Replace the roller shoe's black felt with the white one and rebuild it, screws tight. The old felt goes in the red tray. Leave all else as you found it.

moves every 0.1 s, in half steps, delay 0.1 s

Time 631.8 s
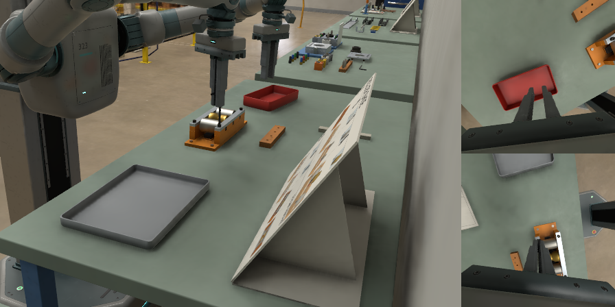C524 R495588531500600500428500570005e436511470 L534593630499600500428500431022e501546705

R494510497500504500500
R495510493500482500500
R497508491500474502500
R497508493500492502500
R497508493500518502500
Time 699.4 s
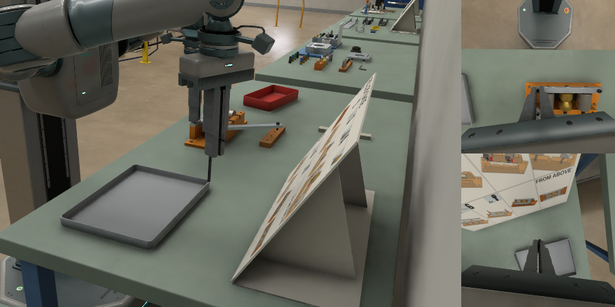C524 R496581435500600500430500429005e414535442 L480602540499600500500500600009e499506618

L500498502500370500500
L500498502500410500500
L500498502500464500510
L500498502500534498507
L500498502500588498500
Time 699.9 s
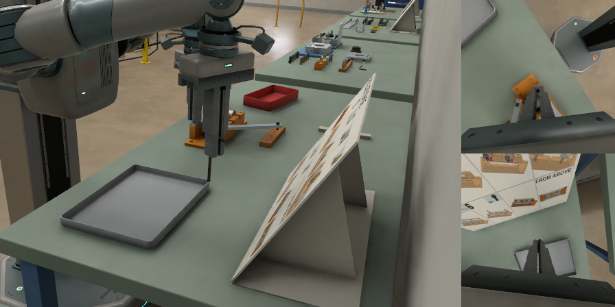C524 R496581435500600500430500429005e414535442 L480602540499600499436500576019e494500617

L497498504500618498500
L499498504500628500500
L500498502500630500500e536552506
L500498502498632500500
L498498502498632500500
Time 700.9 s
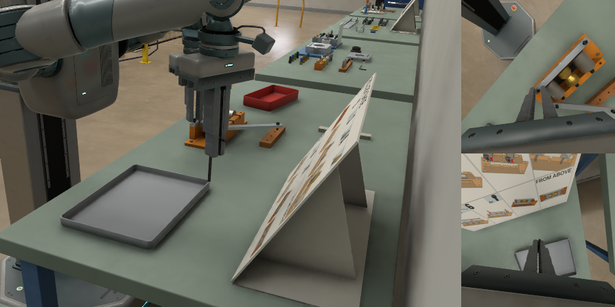C524 R496581435500600500430500429005e414535442 L480602540500600500595500531016e508521619

L499500504498632500500
L499500504498632500500e514540498
L498500502500630500500
L498498502500630498500
L498500502500630498500
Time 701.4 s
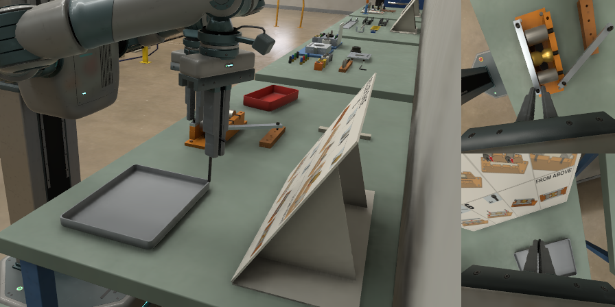C524 R496581435500600500430500429005e414535442 L480602540500600499576500435016e511530619

L498498502498632500500
L500498502500632500500e509536493
L499498504500632500500
L500498502500630498500
L498500502498630498500
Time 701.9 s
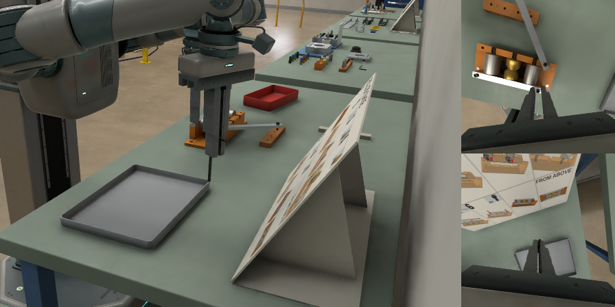C524 R496581435500600500430500429005e414535442 L480602540499600499493499400016e513537618

L498500502498632498500e505528495
L497500504500624500500
L499498504500586500500
L500498502500542500500
L500498502
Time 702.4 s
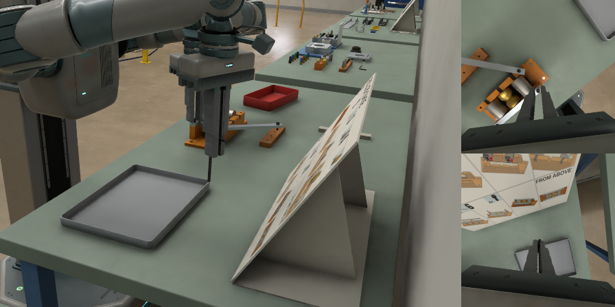C524 R496581435500600500430500429005e414535442 L480602540499600499413499450016e515543617

hold
hold
L498498502500454500484
L498498502500408500500
L498498502500376500500
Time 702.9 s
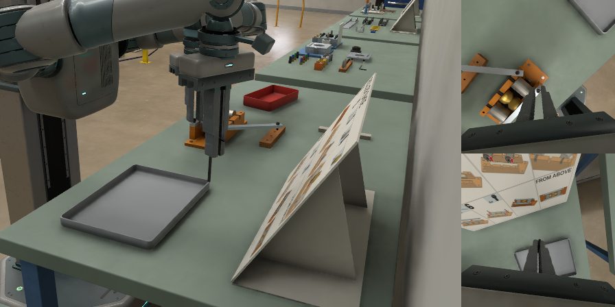C524 R496581435500600500430500429005e414535442 L480602540500600499420499440009e514542618

L498498502500370500500e493470503
L498498502500368500500
L498498502500368502500
L498498502500370502500
L498498502500370502500e491468503
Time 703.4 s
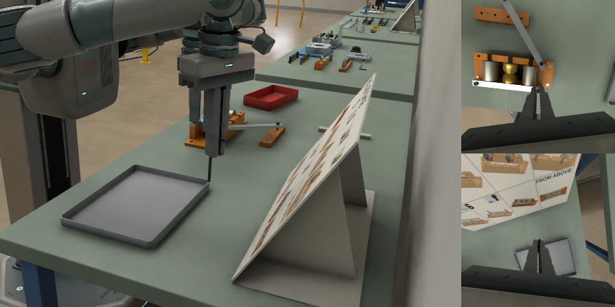C524 R496581435500600500430500429005e414535442 L480602540500600500510500400009e513535618

L498498502500370500500
L498498502500368500500
L498498502500368500500
L498498502500368502500e487464504
L498498502500370502500
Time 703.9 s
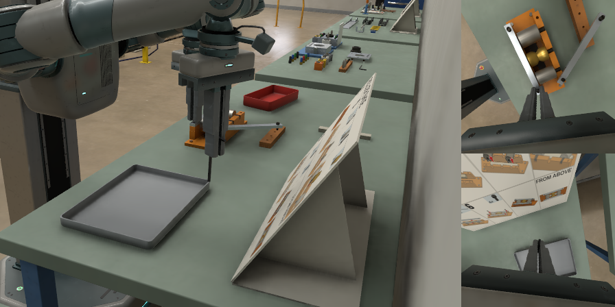C524 R496581435500600500430500429005e414535442 L480602540500600500585500448009e511528619

L498498502500370500500
L500498502500368500500
L500498502500368500500
L500498502500368500500e478456499
L500496502500370500500
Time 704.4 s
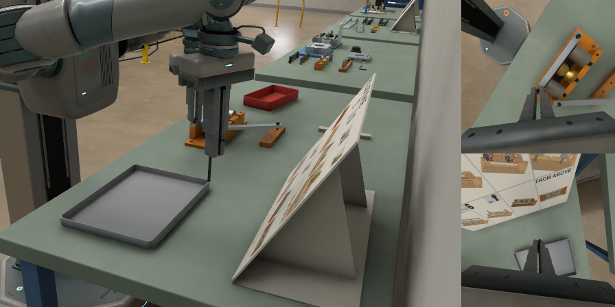C524 R496581435500600500430500429005e414535442 L480602540499600500583501555009e506517619

L500496502500370500500
L500496502500370500500
L500498502500368500500
L500498502500368500500
L500498502500368500500e460448485
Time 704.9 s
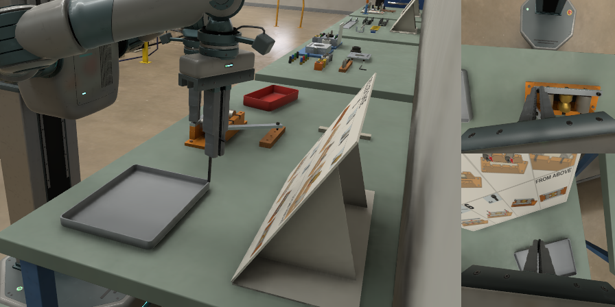C524 R496581435500600500430500429005e414535442 L480602540499600499495501600009e499506619

L500496502500376500500
L500494502500416500500
L500490502500458500500
L499490504
L499490504
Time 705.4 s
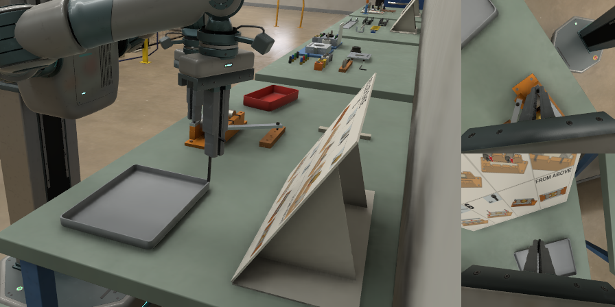C524 R496581435500600500430500429005e414535442 L480601540500600499434500575009e493499617

L497492504
hold
hold
L500498502
hold
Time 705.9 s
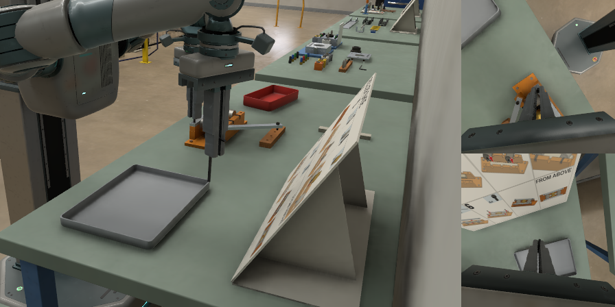C524 R496581435500600500430500429005e414535442 L480600540500600499433500574009e493498617

hold
hold
L493498505
L489500508500502500500
L480500513500512500500
L471502518502526500500
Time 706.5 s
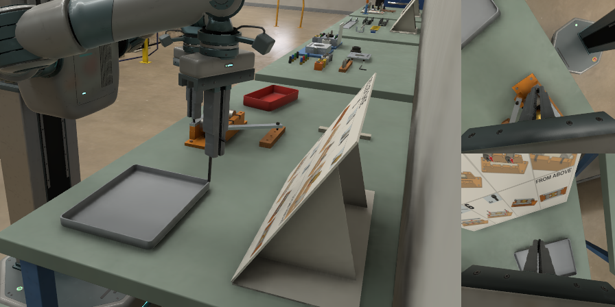C524 R496581435500600500430500429005e414535442 L479600540500600499433500575009e493498618

L462504524502552500500
L455506529500576500500
L454508535500598500500
L454506537500612500500
L455506541500618500500
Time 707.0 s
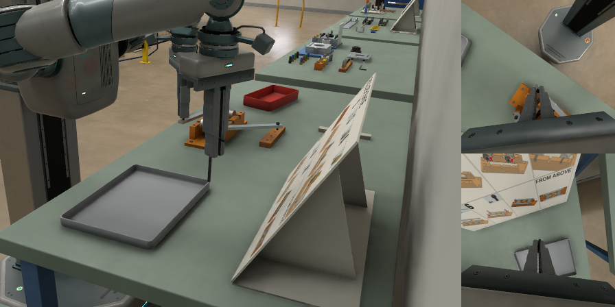C524 R496581435500600500430500429005e414535442 L470601546500600500480500598009e497502620

L459504544500620502500
L460502546500620502500
L464502549502620502500e529540519
L467502552500620500500
L469502552500620500500
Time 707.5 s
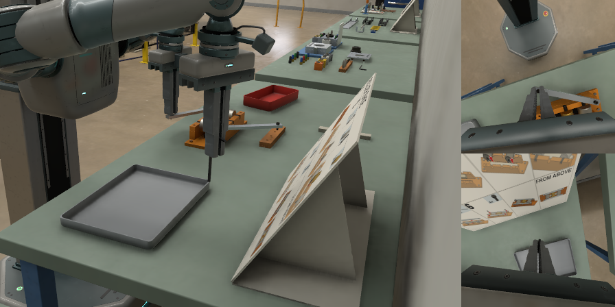C524 R496581435500600500430500429005e414535442 L461602555500600500568500573009e504510625

L473502552500616500500
L478502551502608500500
L483502542502586500500e520530517
L489500531502562502500e512520514
L493498517500534500500e509512509
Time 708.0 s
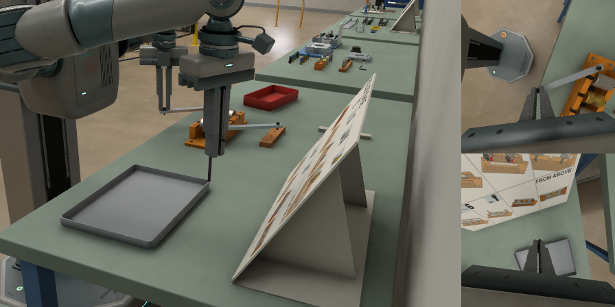C524 R496581435500600500430500429005e414535442 L456603566500600500600500501009e508517630

L497498508500514500500e505508505
hold
hold
hold
L499498504500500500513
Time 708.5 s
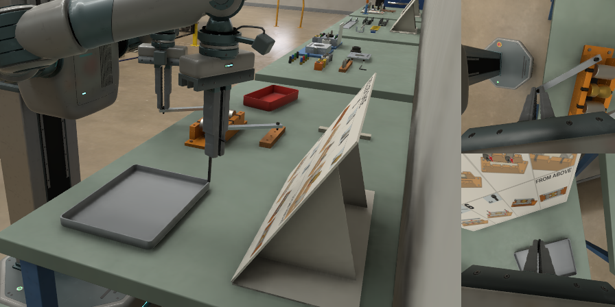C524 R496581435500600500430500429005e414535442 L456603567500600500600500490009e509518630

hold
hold
L498500502
hold
hold
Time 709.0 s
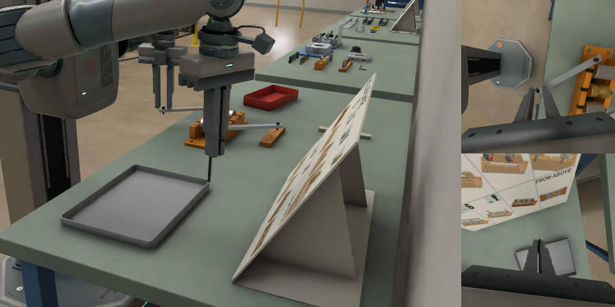C524 R496581435500600500430500429005e414535442 L456603567500600500600500490022e509518630

hold
L500492502
L500484502500498500500
L509474495498488500500
L523470485498474500500
L547472471500450500500
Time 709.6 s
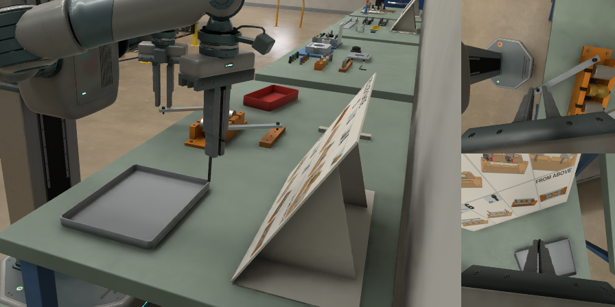C524 R496581435500600500430500429005e414535442 L457600566500600500600500494022e508516632

L565480458500430500500
L584488444500412500500
L593494438500402498521e492488487
L598498435500396498500e491486480
L595500436498396498500
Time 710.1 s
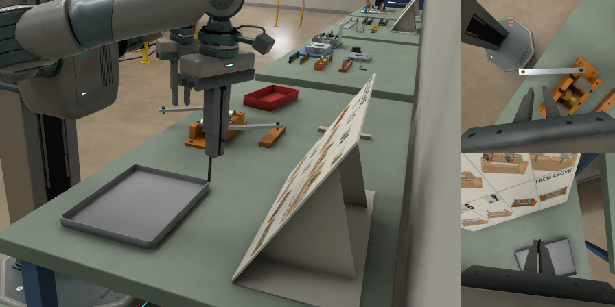C524 R496581435500600500430500429005e414535442 L474597555499600501585500553043e506513631

L586506445498408498500
L570510454498424498500
L547514469498448498500
L527514482498470498500
L511510494498488498500
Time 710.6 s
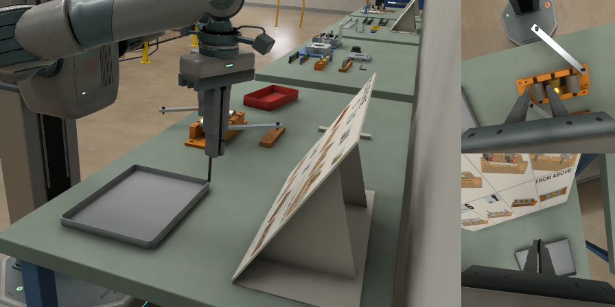C524 R496581435500600500430500429005e414535442 L490599544499600500539500592043e506514626

hold
hold
hold
hold
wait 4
L498504502
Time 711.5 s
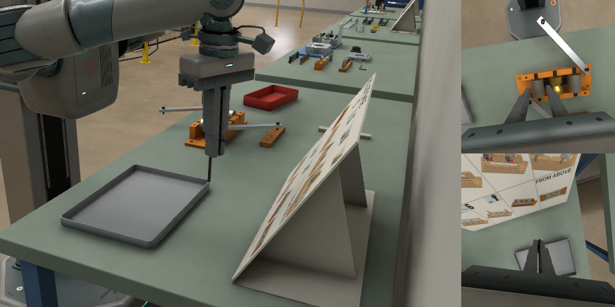C524 R496581435500600500430500429005e414535442 L491600543500600500537500593043e506514625

L498512502
L498526502
L498534502
L498536502
L500532502500500500500
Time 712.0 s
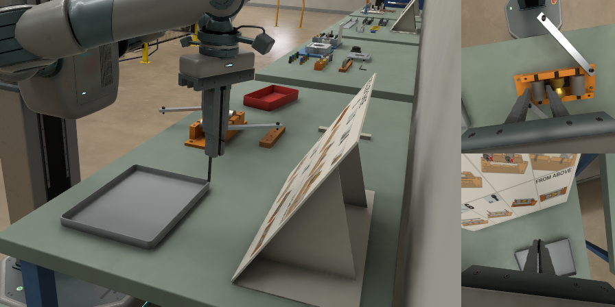C524 R496581435500600500430500429005e414535442 L491606543500600500537500593043e507517624

L500524502
L500516502
hold
hold
hold
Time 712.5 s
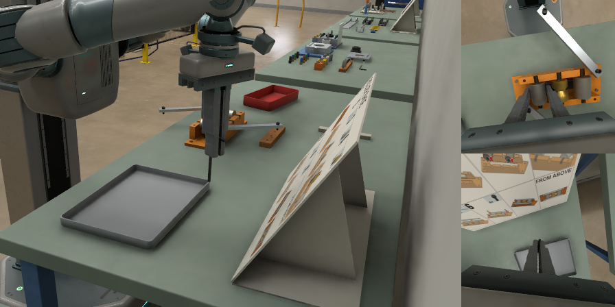C524 R496581435500600500430500429005e414535442 L491610543500600500537500593043e508519623

L499498504500500500460
L499498504500500500460
L499498504500500500460
L498498502500500500490
L498498502500500500490
L498498502500500500490
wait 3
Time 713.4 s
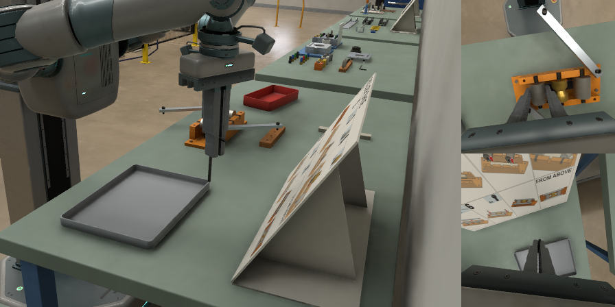C524 R496581435500600500430500429005e414535442 L491610543500600500537500593038e508519623

hold
L500492502
L500484502
L500464502
L498444502
L493428491
L490426474e477468480
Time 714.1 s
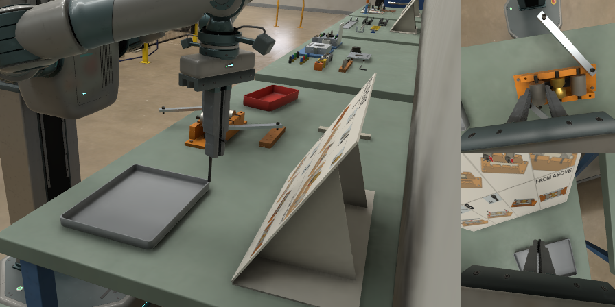C524 R496581435500600500430500429005e414535442 L491603543500600500536500593038e507516624

L483440443e472476447
L475460415e468490418
L470478398e465504399
L470488396
L475494415
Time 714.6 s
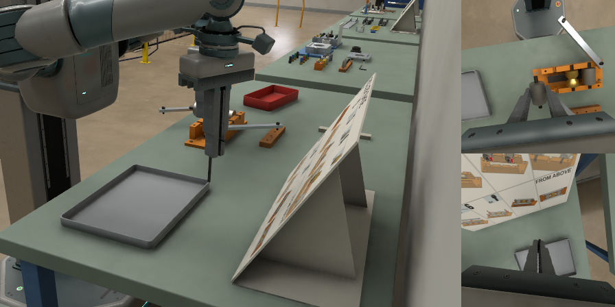C524 R496581435500600500430500429005e414535442 L487594526499600501537499593038e501512611

L483494443
L490496472
hold
hold
hold
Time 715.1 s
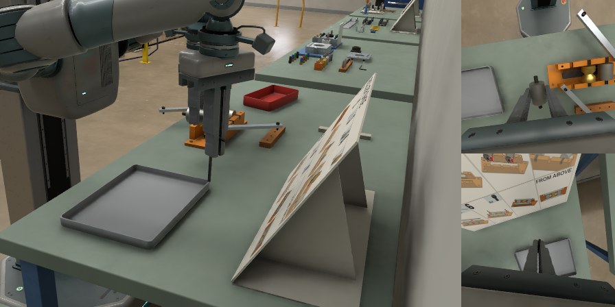C524 R496581435500600500430500429005e414535442 L484594516500600500537500593038e496514600

hold
B500497499
B501488497
B502474494
B503461492
B504451489
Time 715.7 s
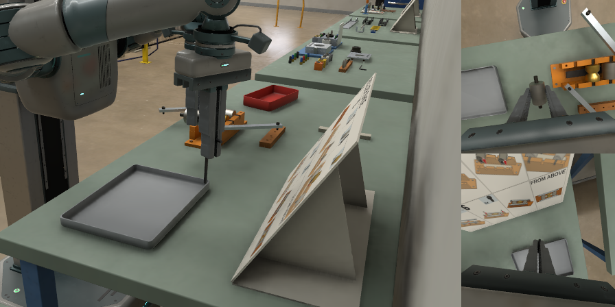C524 R492580427499600500429499430005e408535432 L481594509499600499538501593038e493514588

B505445487
B505441486
B504441487
B504444487
B504450488
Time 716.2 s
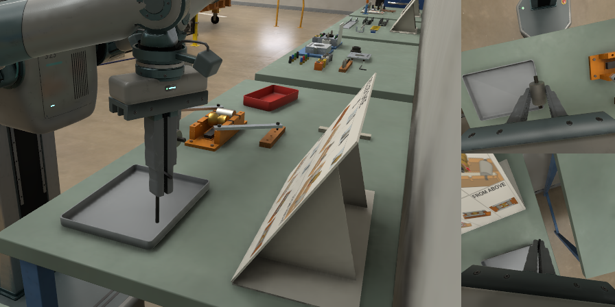C524 R474581391500600501425500433005e391535401 L467594473500600501542500591038e483514553

B503459490
L501494506 B502471493
B501485496
hold
hold
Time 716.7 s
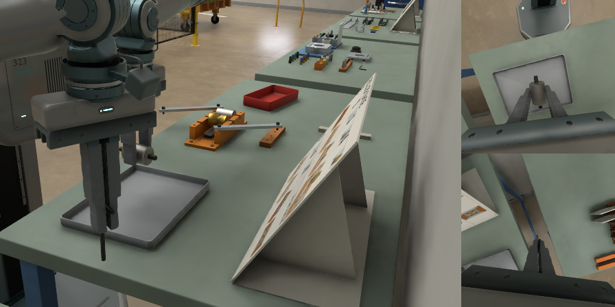C524 R463581373500600501424500435005e382535388 L458594455500600501545499589038e478514538

hold
hold
hold
hold
hold
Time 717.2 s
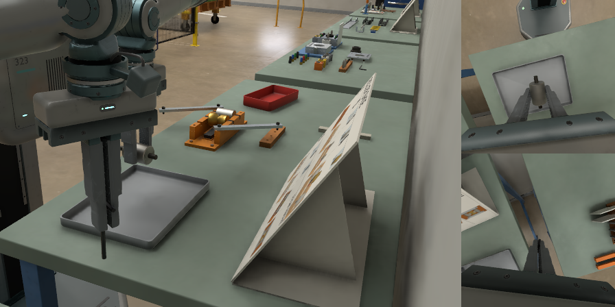C524 R463581373500600501424500436005e382535388 L458594455500600500545500589038e478514538

hold
R499496504
hold
hold
L494500489500498500500
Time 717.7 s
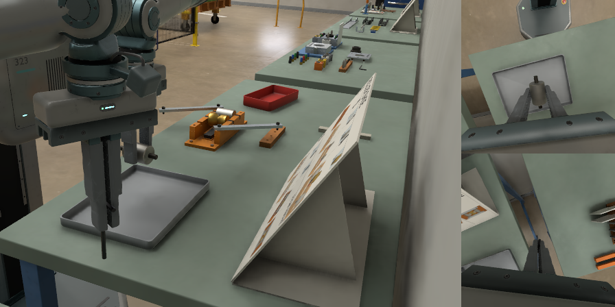C524 R464581374500600500424500435005e382535388 L458594456500600500545500590038e478514538

L486506473500494500500
L476518450500488500500
L470530434498486498500
L473544439498488498500
L481552456498490500500
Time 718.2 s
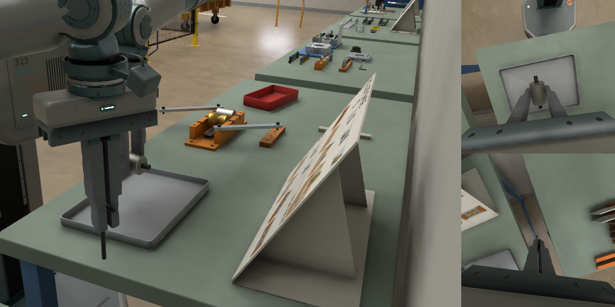C524 R464581374500600500424500435005e382535388 L455597448500600501539500592038e474517530

R499496506 L491546480
L497532495
L498516502
hold
hold
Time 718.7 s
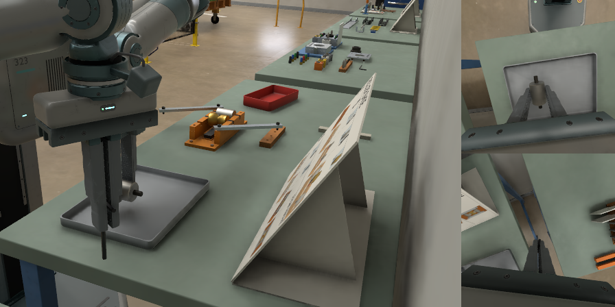C524 R464581374500600500424500435005e382535388 L453607441500600500535500594038e472523523

hold
hold
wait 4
L499496504
L501500504500500498500
L501510504
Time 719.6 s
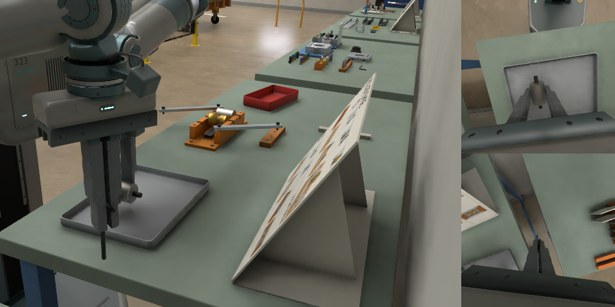C524 R464581374500600500424500435005e382535388 L453608441500600500535500594038e472523523

L501518504
L499522504
L499520504
L499516504
L500510502
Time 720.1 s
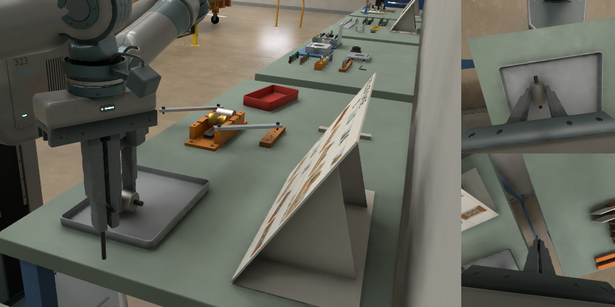C524 R464581374500600500424500435005e382535388 L453613442500600500535500594038e472525523

hold
hold
hold
L499500504500500500510
L499500504500500500507
hold
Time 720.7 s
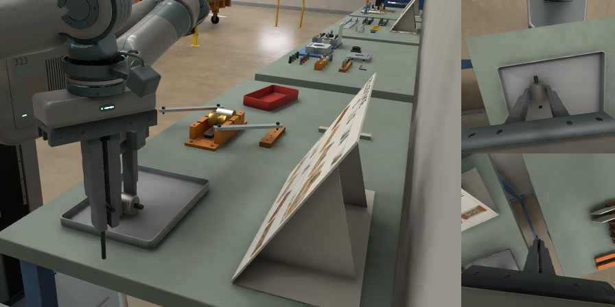C524 R464581374500600500424500435005e382535388 L453614442500600500535500594048e472526522

hold
hold
L498498502
hold
hold
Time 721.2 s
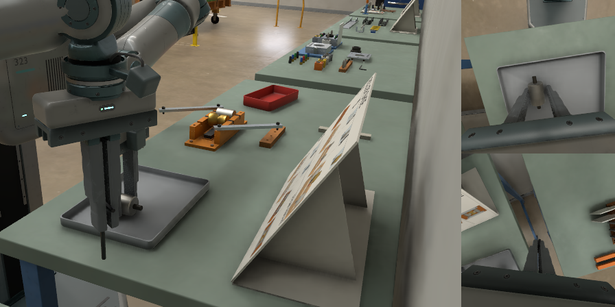C524 R464581374500600500424500435005e382535388 L453614442500600500535499594045e472526522

hold
L500488502
L500476502
L499456504
L499440506
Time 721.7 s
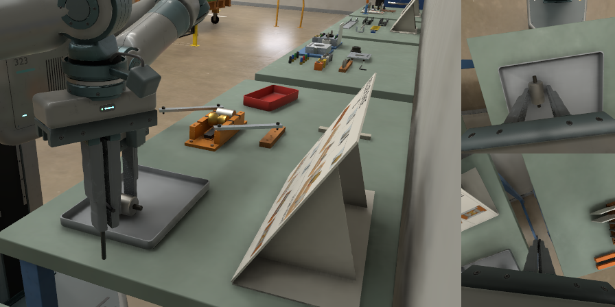C524 R464581374500600500424500435005e382535388 L453612442500600501535499594045e472525522

L503428517
L511428534
L524444567
L537464597
L547482623
